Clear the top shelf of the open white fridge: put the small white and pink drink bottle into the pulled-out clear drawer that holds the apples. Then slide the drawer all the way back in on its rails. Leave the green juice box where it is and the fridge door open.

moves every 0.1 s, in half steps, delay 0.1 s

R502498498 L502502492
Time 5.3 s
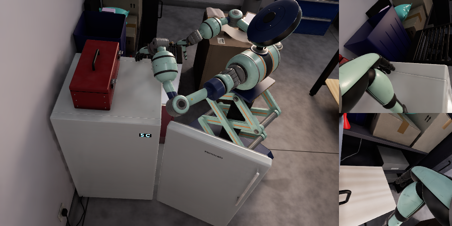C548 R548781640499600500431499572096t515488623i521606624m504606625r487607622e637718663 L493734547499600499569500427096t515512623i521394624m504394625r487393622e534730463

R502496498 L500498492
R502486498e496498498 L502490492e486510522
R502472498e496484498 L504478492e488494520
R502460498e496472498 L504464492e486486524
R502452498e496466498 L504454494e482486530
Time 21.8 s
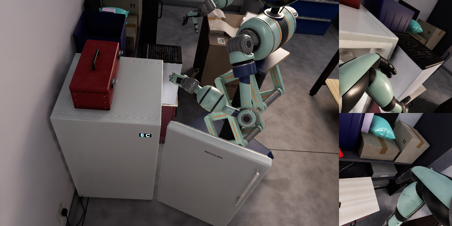C548 R558729642499600500431499572096t515488623i521606624m504606625r487607622e645665668 L545758550532558575593493465074t515498624i521409625m504409625r488408622e623742461

L502498500e501550586
Le494538566
hold
hold
R502498496
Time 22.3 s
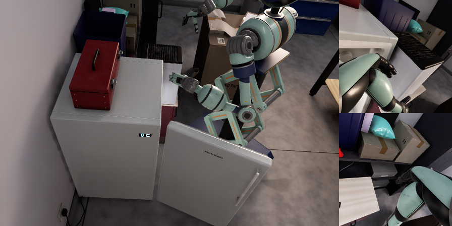C548 R558729642499600500431499572096t515488623i521606624m504606625r487607622e645665668 L545758551532558574593493465074t515498624i521409625m504409625r488408622e628750477

R502500496 L502502498
R502508498e494516498 L502508498e480518510
R502516498e496526498 L502516498e480528510
R502524498e496536498 L502526498e480536508
R502530498e496542498 L502532498e480542508
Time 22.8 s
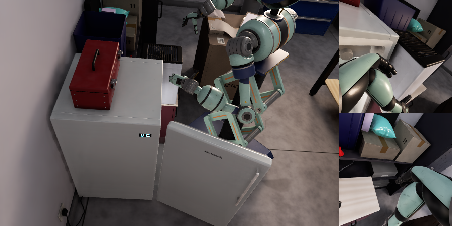C548 R558731642499600500431499572096t515488623i521606624m504606625r487607622e645666668 L545760550532558574593493465074t515498624i521409625m504409625r488408622e628752477

R502538498e496550498 L502540498e480550508
R502546498e496556498 L502546498e480554508
R502552498e494558498 L502552498e482554508
R502552498e494558498 L502552498e484552510
R502546498e496554498 L502546498e482552508
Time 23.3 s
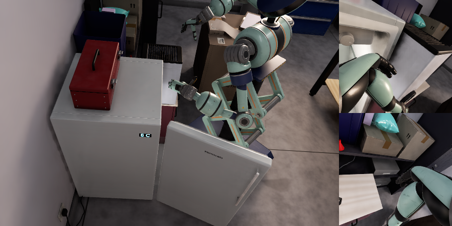C548 R558744642499600500431499572096t515488623i521606624m504606625r487607622e645678668 L545773550532558574593493465074t515498624i521409625m504409625r488408622e628762477

R502538498e496550498 L502540498e480552508
R504542498e496552498 L502542498e482552508
R502540498e496552498 L502540498e482552508
R502540498e496552498 L502540498e482552506
R502542498e496552498 L502544498e482552506
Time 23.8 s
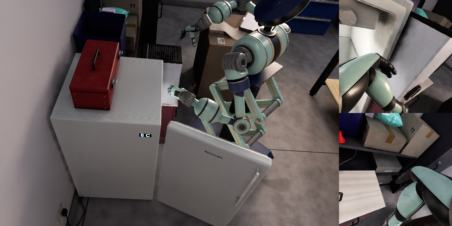C548 R558755642499600500431499572096t515488623i521606624m504606625r487607622e645690668 L545784551532558574593493465074t515498624i521409625m504409625r488408622e628774478

R502544496e496554498 L502546498e482552506
R502544498e496554498 L502546498e482552508
R502542498e496552498 L502542498e482552508
R502542498e496552498 L500542498e482552506
R502542498e496552498 L500544498e482552506
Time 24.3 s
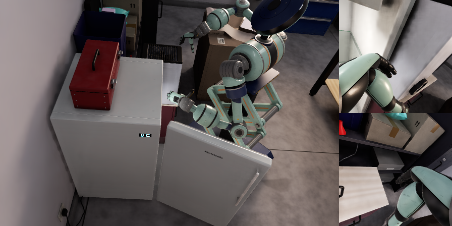C548 R558767642499600500431499572096t515488623i521606624m504606625r487607622e645701668 L545796550532558574593493465074t515498624i521409625m504409625r488408622e628786478

R502542498e496552498 L502542498e482552506
R502542498e496552498 L502542498e484552506
R502542498e496554500 L502542498e484552506
R502542498e496554500 L502544498e484552506
R502544498e496554500 L502546498e484552506
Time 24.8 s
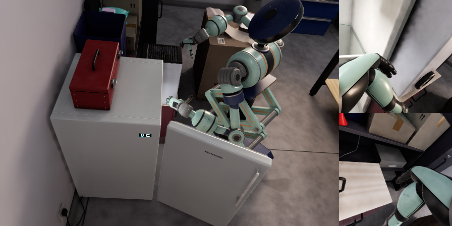C548 R558779642499600500431499572096t515488623i521606624m504606625r487607622e645713668 L545808550532558574593493465074t515498624i521409625m504409625r488408622e628798478

R502546498e496554498 L502546498e484552506
R502546498e496554498 L502546498e484552506
R502542498e496554498 L502542498e484552506
R502540498e496552500 L500542498e484552506
R502542498e496552500 L500542498e484552506
